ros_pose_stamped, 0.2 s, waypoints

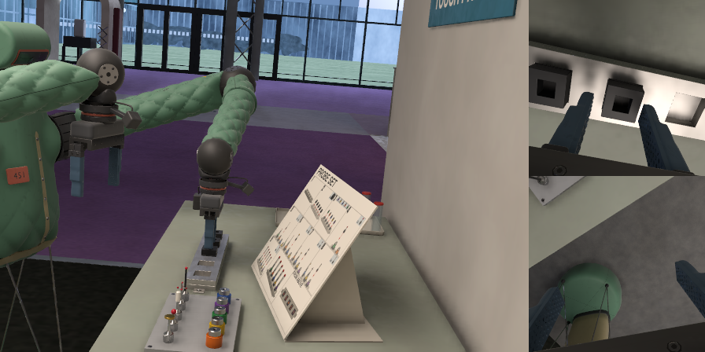R 599 -375 1094, 0 0 -100, 0 -100 0, 110. L 664 30 897, 1 0 -100, 30 -95 0, 46. Base. Camera 1300 -1466 1375, -32 93 -19, 94 34 8
right_pose: {position: {x: 0.5987, y: -0.3747, z: 1.0943}, orientation: {x: -1.000, y: 0.000, z: 0.000, w: 0.001}}
right_gripper: {position: 0.1100}
left_pose: {position: {x: 0.6645, y: 0.0298, z: 0.8972}, orientation: {x: -0.988, y: -0.154, z: -0.003, w: 0.001}}
left_gripper: {position: 0.0458}
base: {forward: 0.0000, left: 0.0000, turn_left: 0.000}

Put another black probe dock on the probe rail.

right_pose: {position: {x: 0.5989, y: -0.3741, z: 1.0944}, orientation: {x: -1.000, y: 0.000, z: 0.000, w: 0.000}}
left_pose: {position: {x: 0.6564, y: 0.0621, z: 0.9167}, orientation: {x: -0.989, y: -0.147, z: -0.003, w: 0.001}}
